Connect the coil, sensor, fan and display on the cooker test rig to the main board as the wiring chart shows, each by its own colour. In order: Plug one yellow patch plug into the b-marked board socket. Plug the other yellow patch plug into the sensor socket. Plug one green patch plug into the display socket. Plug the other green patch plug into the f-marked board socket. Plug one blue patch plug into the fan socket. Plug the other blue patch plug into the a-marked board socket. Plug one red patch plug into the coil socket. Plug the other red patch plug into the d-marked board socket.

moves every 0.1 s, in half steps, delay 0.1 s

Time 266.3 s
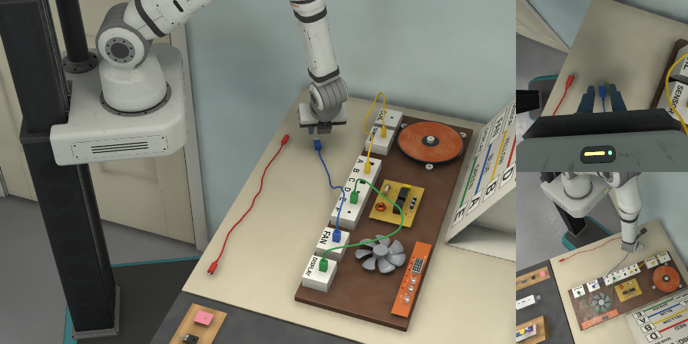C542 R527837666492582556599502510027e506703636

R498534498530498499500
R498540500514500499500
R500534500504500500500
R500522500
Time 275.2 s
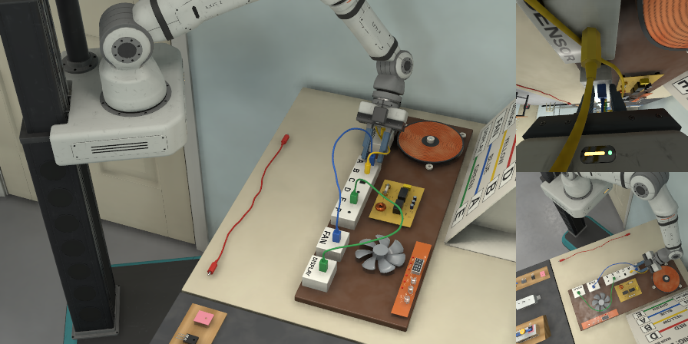C542 R557835636474572435593500463027e515721664

R503452510500500498500
R504420520505496492500
R502398526513490485500
R485390531524484476503
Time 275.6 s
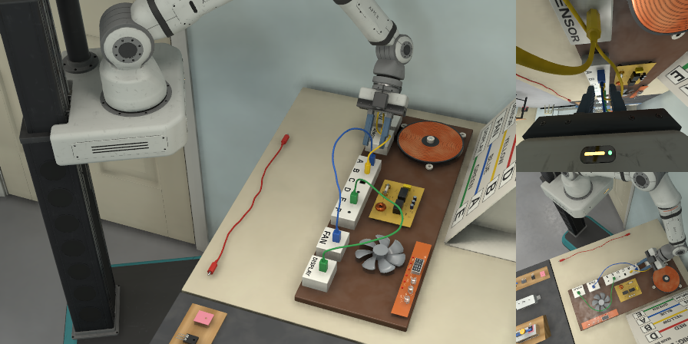C542 R558821640480575437594496465027e509707665

R463400533534480471503
R429436540542478472503
R404480547546476476495
R396524555550478476500
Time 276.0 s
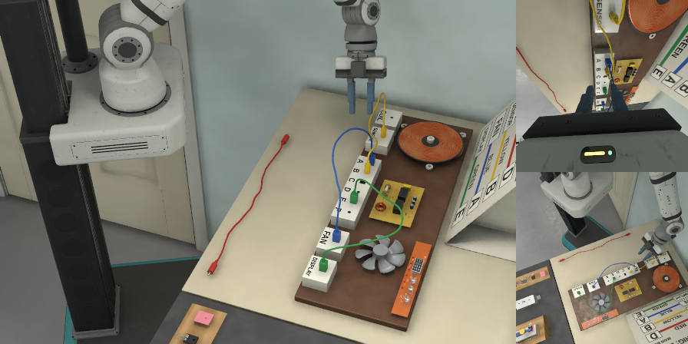C542 R545807648506591459596484478030e488679662

R403548561552484477500
R407562562557494483505
R413562562557500489500
R415558560556508495500
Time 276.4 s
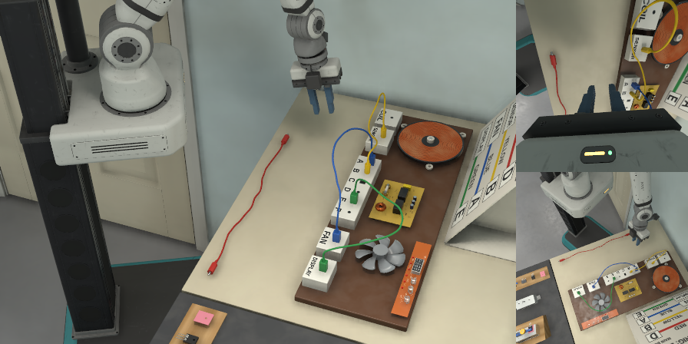C542 R526817660521598497595479477025e481674658

R415554560553512503500
R415556558549512514500
R426554549542510518500
R452548530527506516500
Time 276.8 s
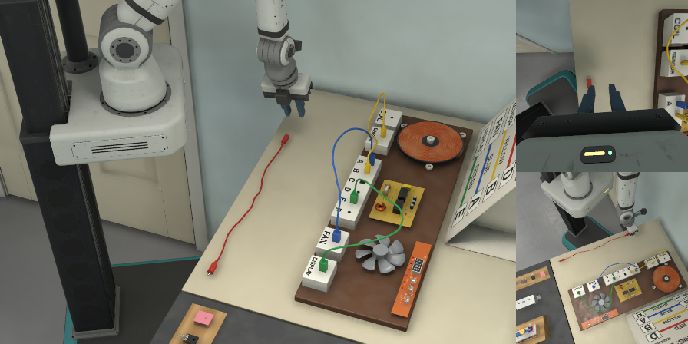C542 R509827672517595528593494465025e490680655

R479540512513504509500
R494526503
R498512500500500502500
R500502500
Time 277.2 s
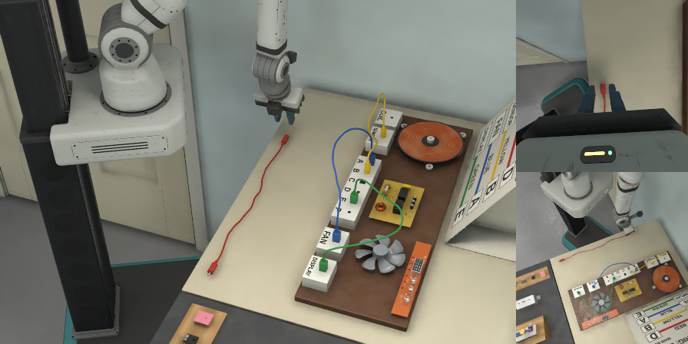C542 R507833673513593533593500463025e495686654

hold
hold
R500506498508500497500
R500512498517500492500
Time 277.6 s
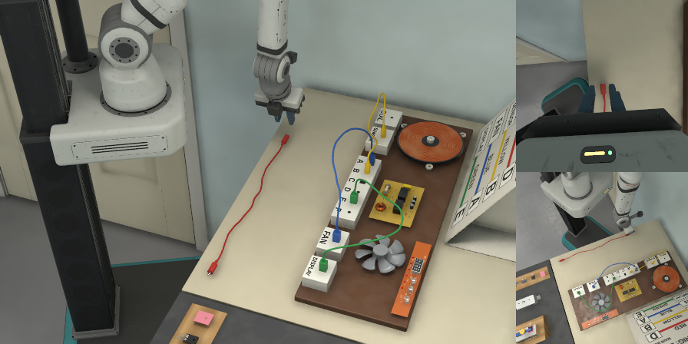C542 R507833673514593535593500463025e496687653

R500518496529500489500
R500522496537500487500
R500524496541500484500
R500526496541502484500
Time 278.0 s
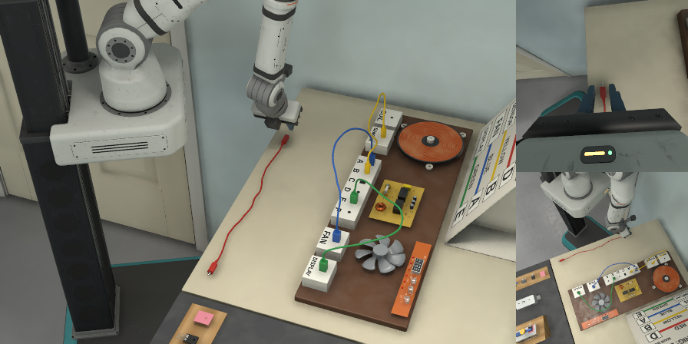C542 R507838672522580555593500463025e504699639

R500534496529502489500
R500540498514500495500
R498534502
R500524502
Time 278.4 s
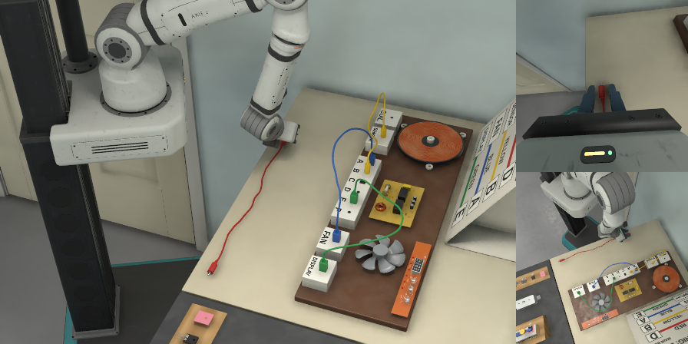C542 R507845672526571565593500463025e510713630

R500512500
R500504498500500500475
hold
hold
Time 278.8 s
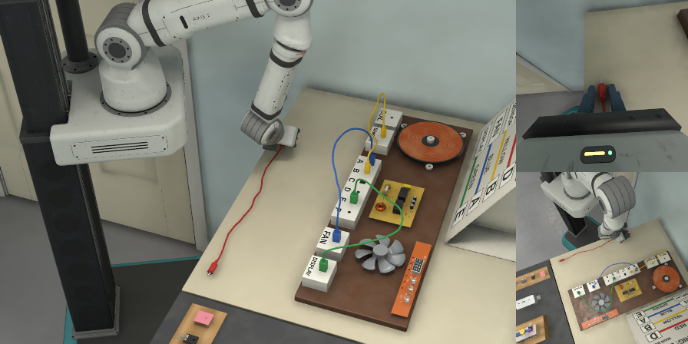C542 R507847672526571565593500463021e511715629

hold
hold
hold
R500498500
R500494500
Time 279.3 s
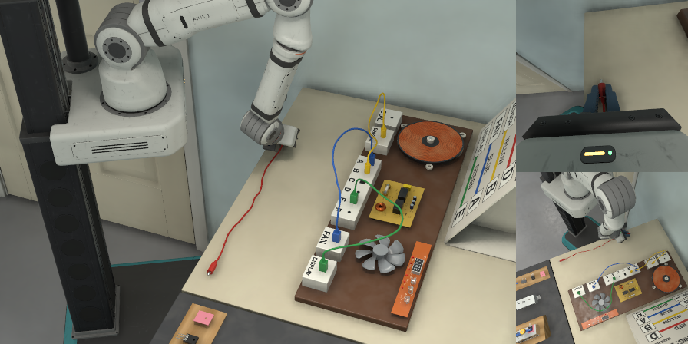C542 R507847672526571565593500463013e511715629

R500486500
R502474498
R504462496
R503454492
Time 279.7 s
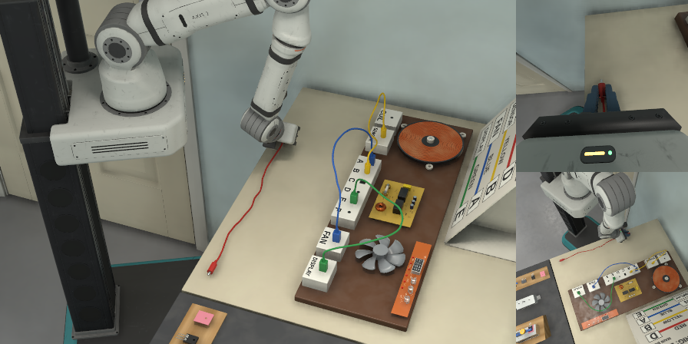C542 R507843672526571565593500463013e509709630

R505452490
R507458489
R507466491
R504480496
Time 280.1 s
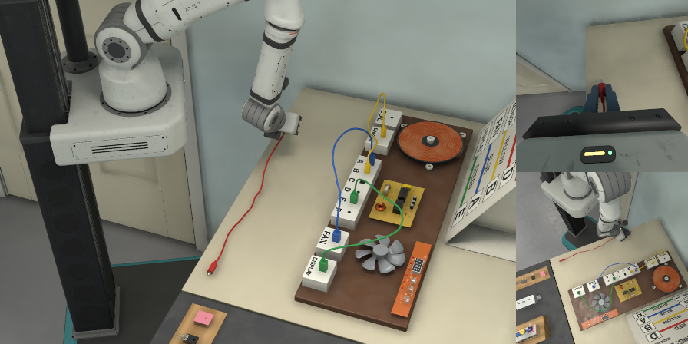C542 R508834670526571565593500463013e503699629

hold
R500500500
hold
R502500500
R508490501500504498500
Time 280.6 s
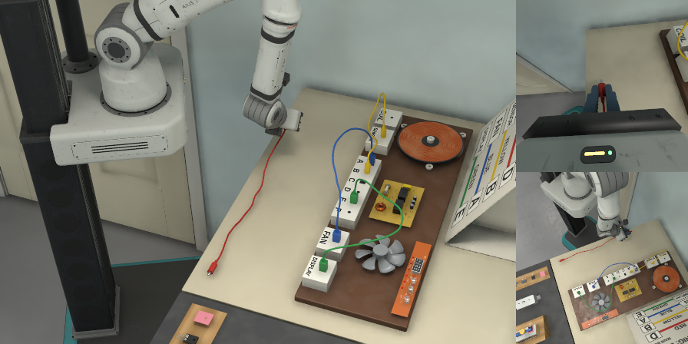C542 R508832669526571565593500463013e502699629

R518480504498512498500
R547472508498526498500
R575470511496540498500
R590468514490550503500
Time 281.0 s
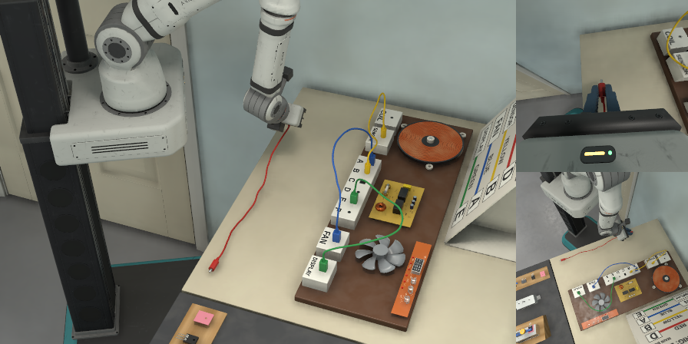C542 R515828670535572561587499451013e500693636

R589466512485554507500
R581464511479554512500
R569462508474552518500
R557460507476552524500
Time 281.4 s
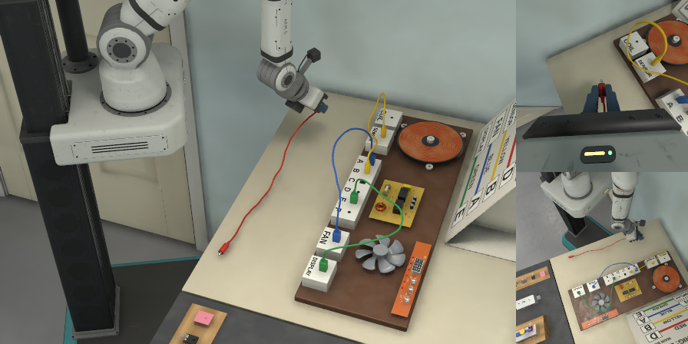C542 R533821673548580536564496423013e491681653

R547460506484552525500
R541464504490552527500
R538468503496552528500
R539472505498552528500
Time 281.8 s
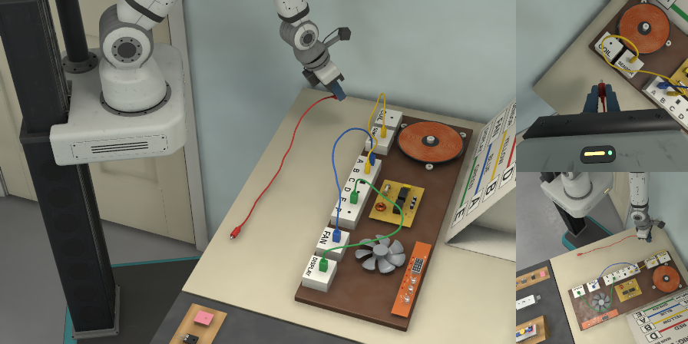C542 R543814674540591510532497405013e483675662

R538478503498550526500
R538482501500550528500
R538486501503550530500
R540490502507550532500
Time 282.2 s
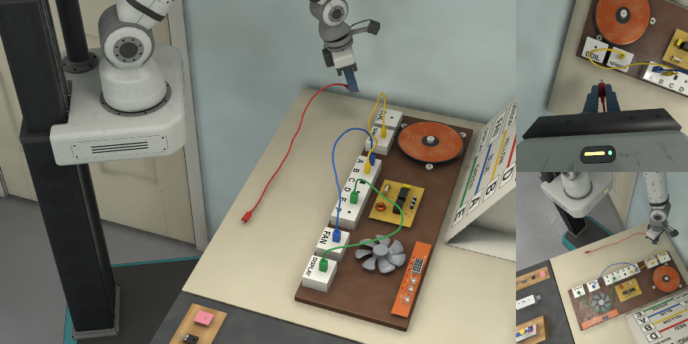C542 R551809675522598499496500400013e486678664

R541494504511550533500
R541496504515550535500
R541496506519546536500
R543500506521544538500
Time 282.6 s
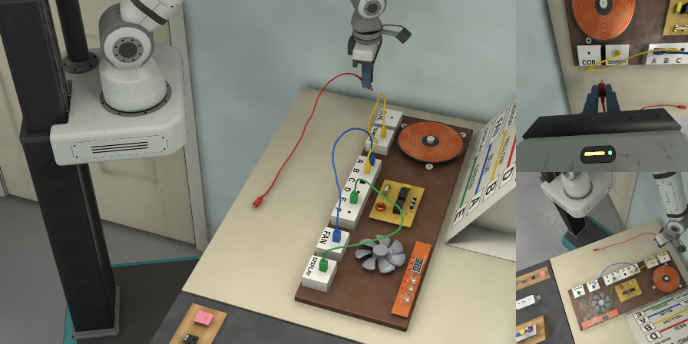C542 R560808676498600504460503408013e495687662

R543502506523542538500
R545506506527538538500
R547508508531534537500
R549520508534530539500
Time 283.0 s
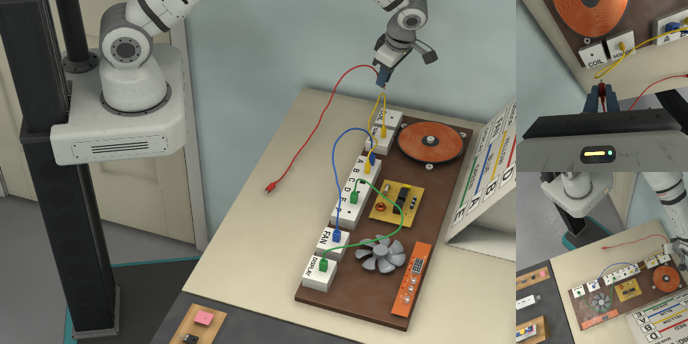C542 R569808677475593525435503424013e508704655

R547532508536526539500
R531550505533520535500
R510562505527512528500
R494564505515506515500
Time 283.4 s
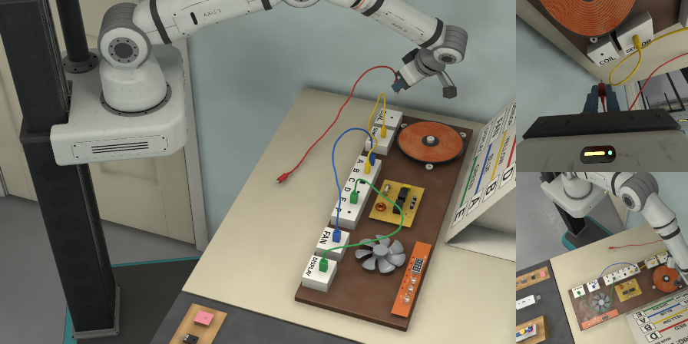C542 R578816678459576551422501437013e519732649

R490556503505502506500
R490540501
R494526501
R498512500
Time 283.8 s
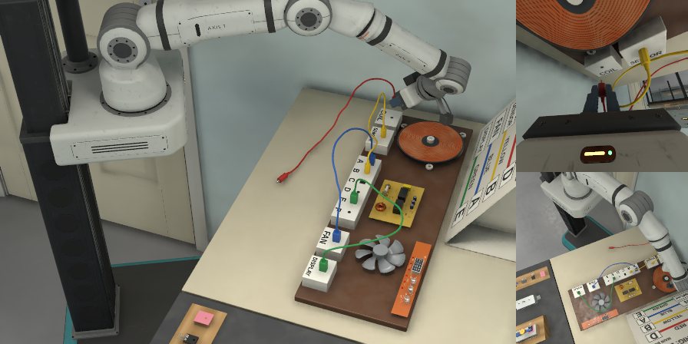C542 R576826678456571555421499438013e520739648

hold
hold
hold
R498504498
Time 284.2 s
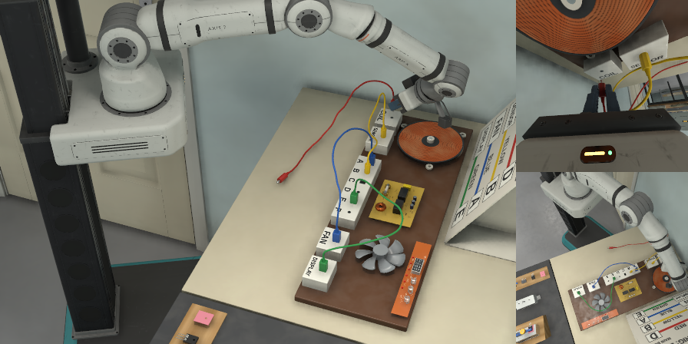C542 R576827678456572555422499438013e520739648

R496508498
R496514500
R498516500
R498516500
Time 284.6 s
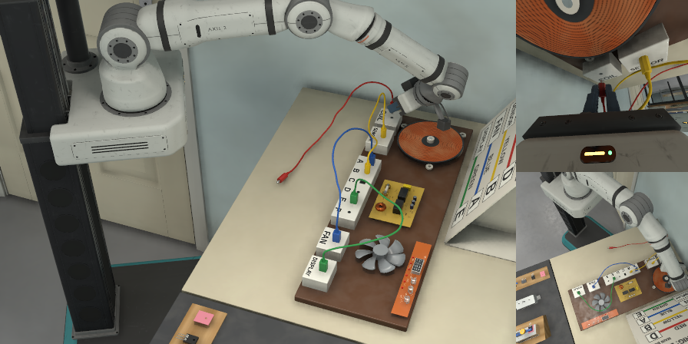C542 R575830678456572555422499438013e520741648

R500512500
R500510500
R500510500
R500514500
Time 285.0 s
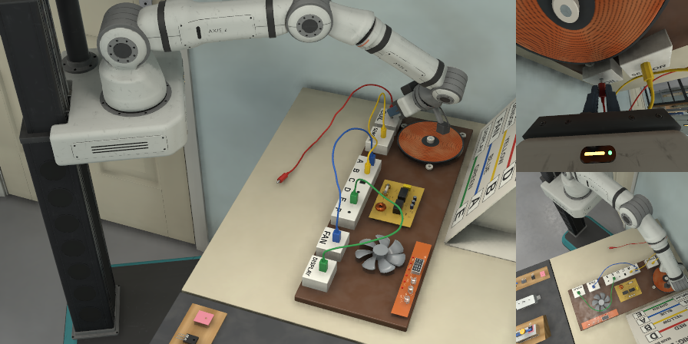C542 R575832678456572555422499438013e521743648

R500516500
R500518500
R500518500
hold
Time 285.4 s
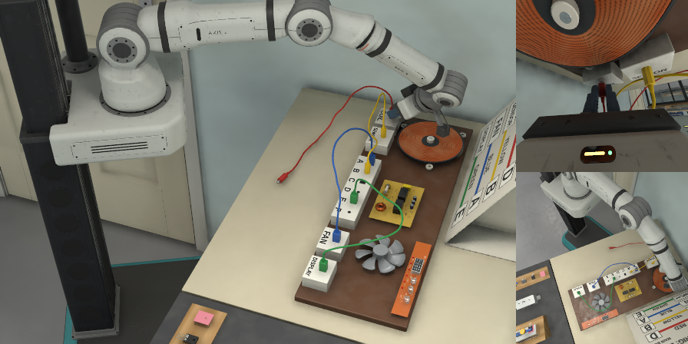C542 R575834678456571555422500438013e521745648

hold
R498510500
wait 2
R498512500
R498514500
hold
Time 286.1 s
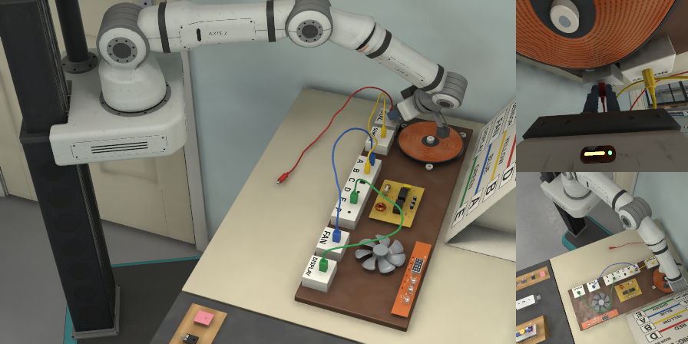C542 R575835678456571555421500438013e521745648

hold
R498506500
R498500500
R498498500
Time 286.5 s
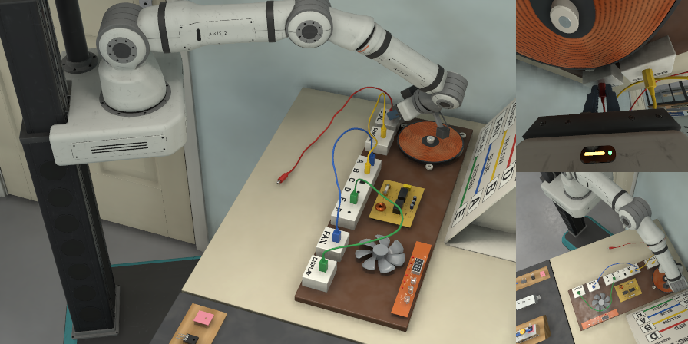C542 R575835678456571555421500438013e521745648

hold
hold
hold
R498502500
R498504500500500500514
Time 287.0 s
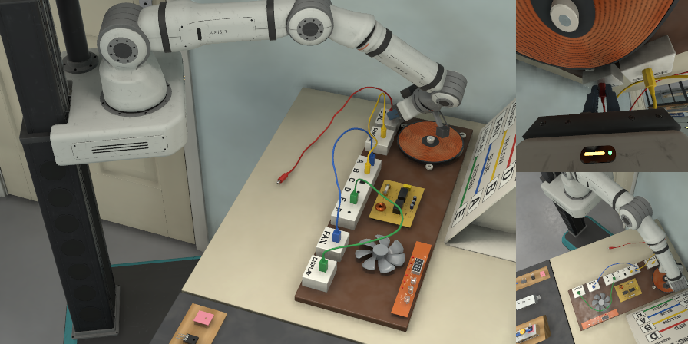C542 R575835678457572555421500438013e521744648

R498504500500500500512
hold
hold
R500496500
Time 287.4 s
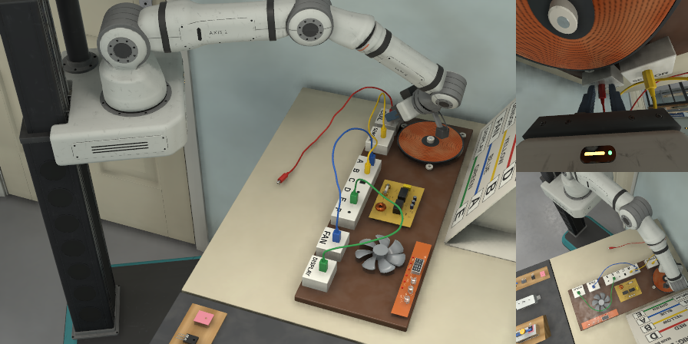C542 R575835678457572555421500438025e521744648

R504482496
R505462492
R509432485498504496500
R504412480495508492500
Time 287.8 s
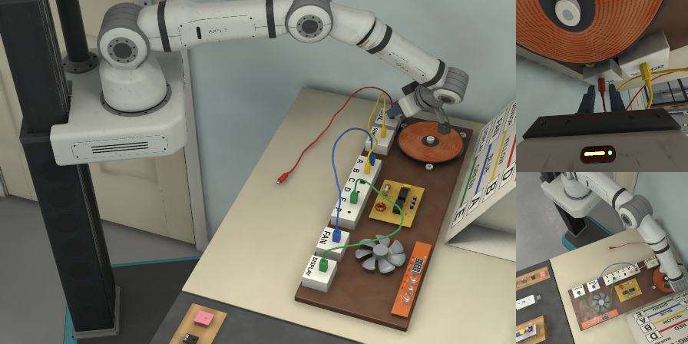C542 R576828677458572555421500439025e520738647

R486404475491514489500
R458412474487520487500
R427430474480524484500
R408452476478526482500
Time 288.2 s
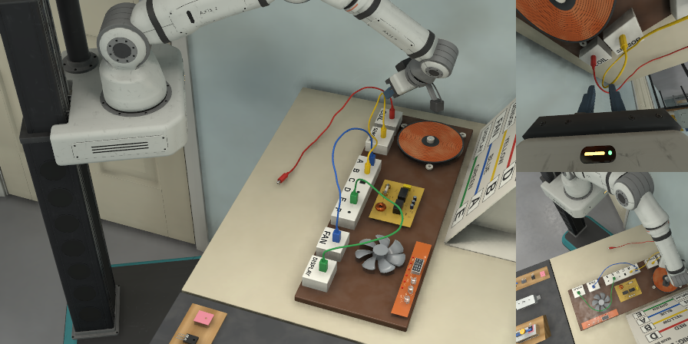C542 R569810671473581552413503450025e510707645

R398472477486534481500
R402486477496544478500
R407498472498552478500
R415508467492554479500
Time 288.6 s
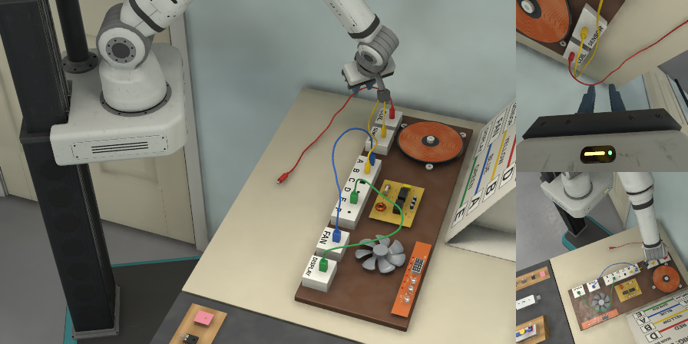C542 R549806667502586551404515478025e491682643

R424522460482554481500
R436532453473552486500
R445538449465546495500
R449540450460540503500
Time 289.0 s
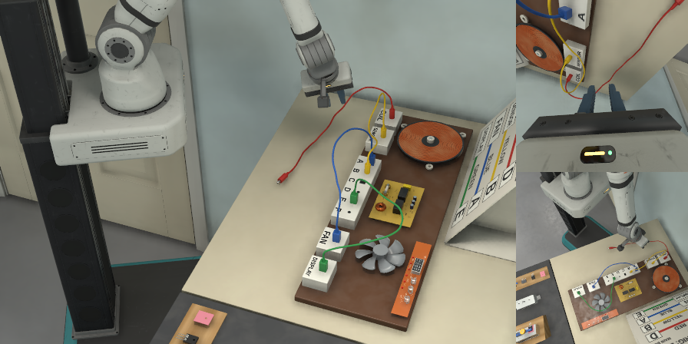C542 R535812658526592530403524510025e482674644

R450538452457536510500
R446536455457534516500
R440534453455532518500
R435534449456532522500
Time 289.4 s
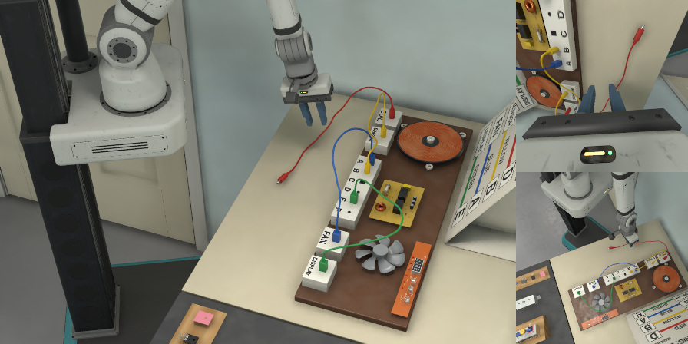C542 R523819648520598495406521527025e482674650

R431536448458534528500
R431536450465538533500
R436538451477540534500
R440540459489540531500
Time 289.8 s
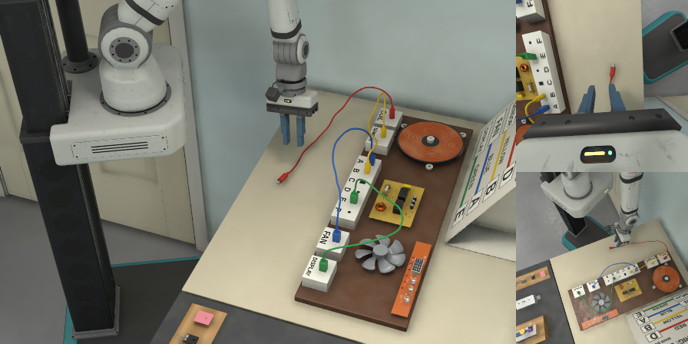C542 R508826637493595470412509547025e490681654

R462540473498530520500
R483534487501518512500
R498520498
R500506500
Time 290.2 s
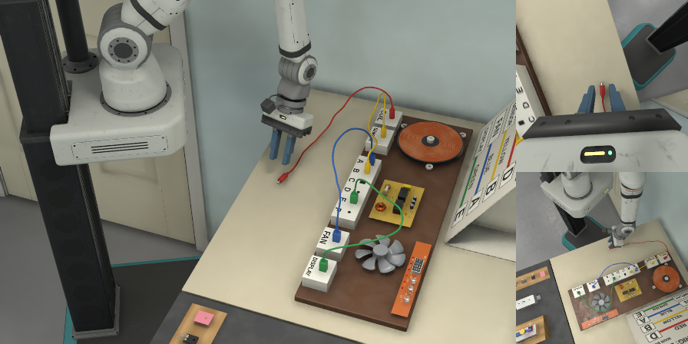C542 R503833634479593471420500560025e497688650

hold
R500500500500502500500
hold
hold
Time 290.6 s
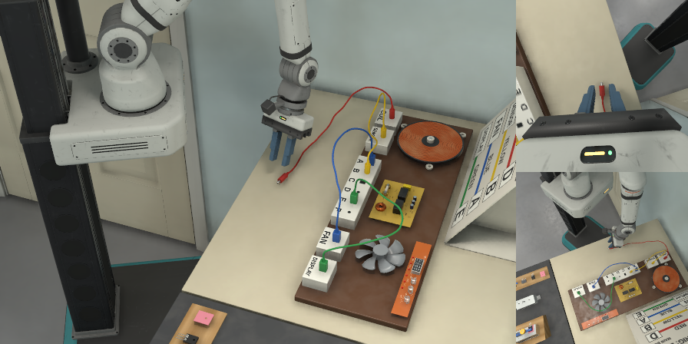C542 R503833634478593472420500561025e497688650

R502506502494500505500
R502512504485500511500
R505520508474500518500
R507522507466500523500
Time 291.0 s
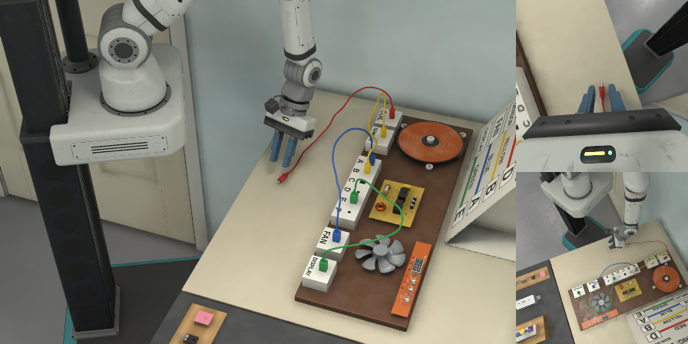C542 R504835634471588463420500561025e501693655

R507524505464500525500
R506526503466500525500
R504534502477500516500
R502542500491500507500
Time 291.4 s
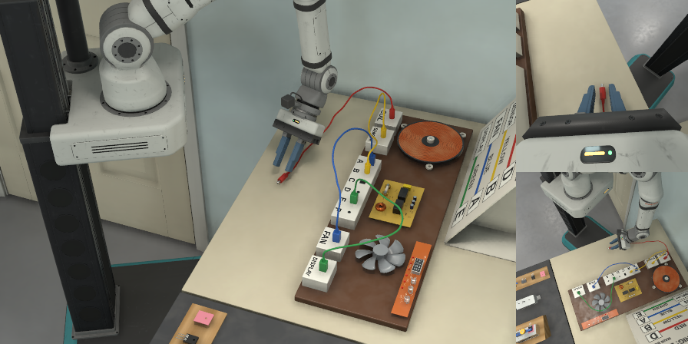C542 R505841636458572445420500561025e510709665

R500534500498500502500
R500522500
R500510500
R500504500500500500475
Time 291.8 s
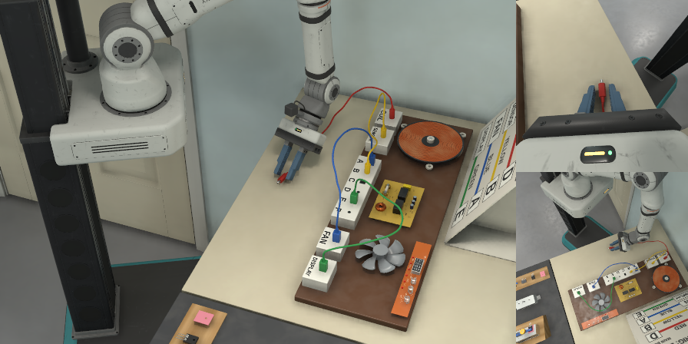C542 R505847636457571444421500561025e512714665

hold
hold
hold
hold
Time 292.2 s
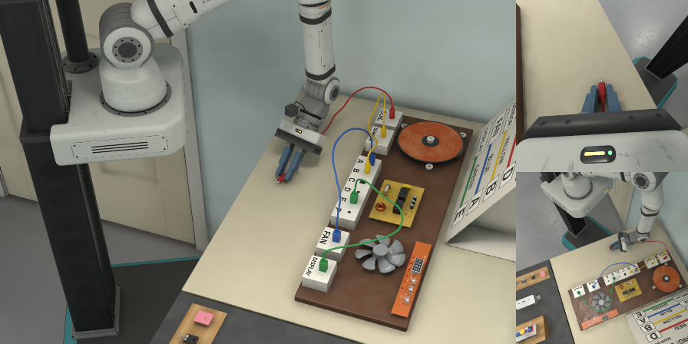C542 R505847636457571444421500561013e512715665

hold
R500498500
R500492500
R500484500
R502472498
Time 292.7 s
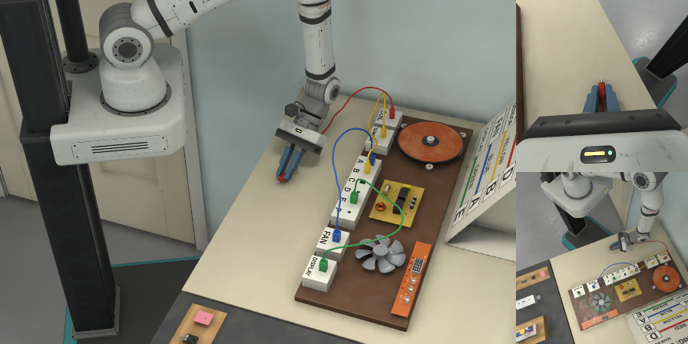C542 R505846636457571444421500561013e512713665

R506462495
R508454495
R512452495
R512458495
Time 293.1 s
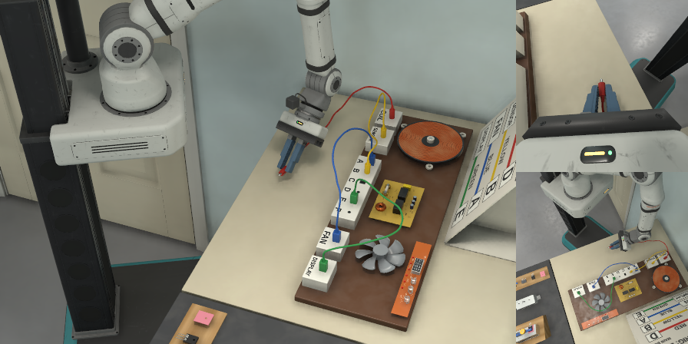C542 R506838635457571444421500561013e508705664

R508468495
R504482498
hold
hold
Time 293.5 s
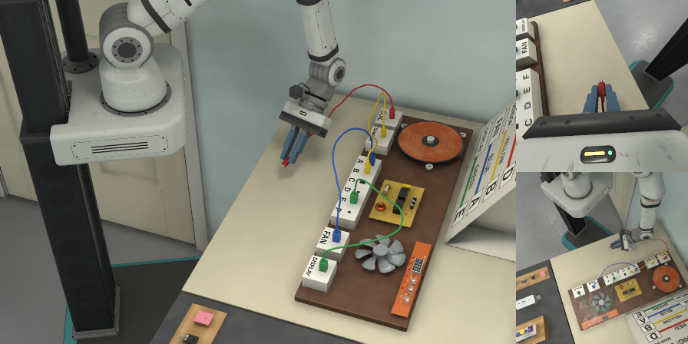C542 R508832634457571444421500561013e506702663

hold
R500492500500494498500
R502486498499484494500
R509476493505470488500
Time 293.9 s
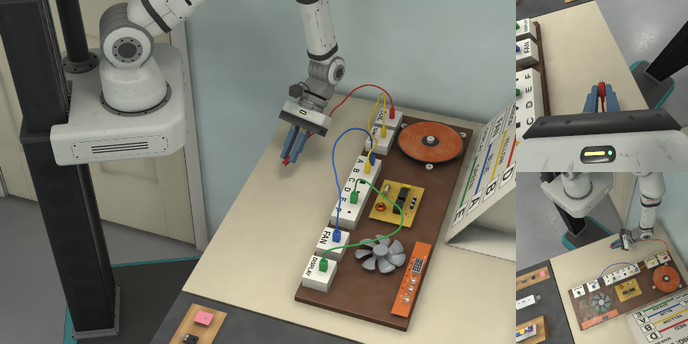C542 R508831634461572442418502557013e505700664

R517470486511458483500
R523466482518452478500
R522466480526450476500
R522466478534452475500
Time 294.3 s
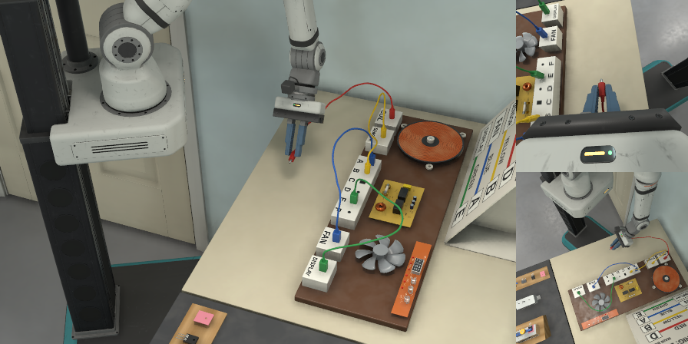C542 R512824631492582443405510528013e495687660

R522468478540456476500
R524470480544462480500
R525470482543466486500
R517478486533474491500
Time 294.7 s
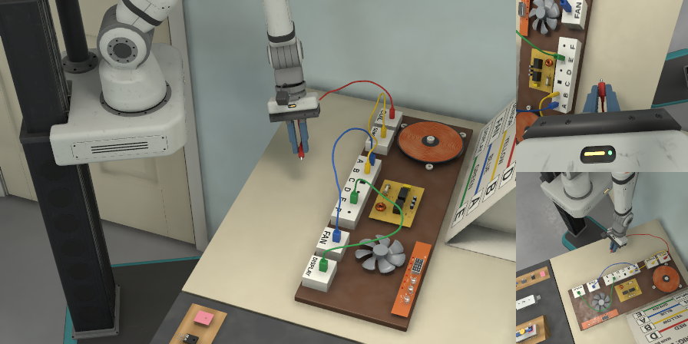C542 R517818626517594471402519505013e482674645

R511486491522482496500
R509492493514488499500
R511490493512488499500
R511490493514488497500
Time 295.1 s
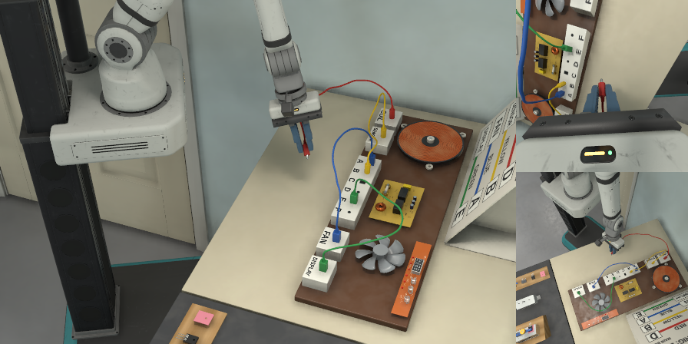C542 R519816624521597486402521497013e477671638

R512490495514488497500
R507492491514486501500
R507490489516482501500
R513488489518478498500
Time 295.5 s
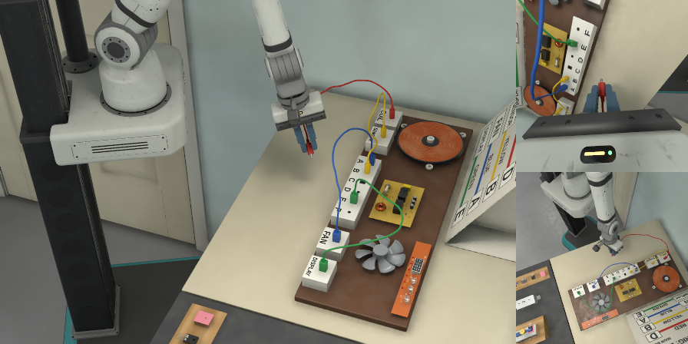C542 R521814623523597499403523489013e475671633

R517486488520478496500
R523484488524470500500
R526482482527456506500
R528484479523448514500
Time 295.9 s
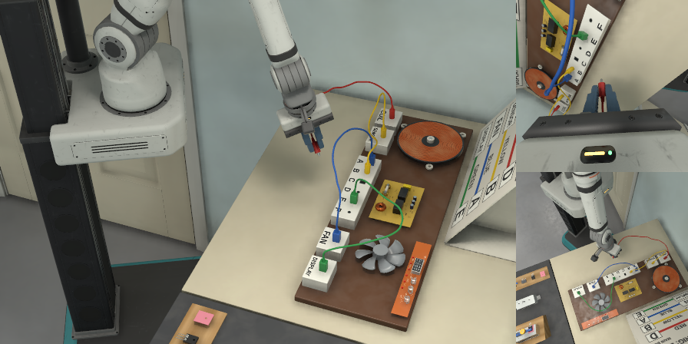C542 R525810620521596520408526471013e474672626

R530484479518444519500
R532488481510444525500
R532492479505446530500
R538496481501450534500
